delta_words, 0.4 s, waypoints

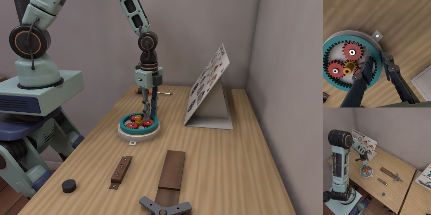R -48 412 845, 0 100 0, 66 0 75, 25. Base. Camera 466, 0 42 91, 100 1 0

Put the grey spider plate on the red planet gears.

R up 3 tipaway 0 close 1 B500500500
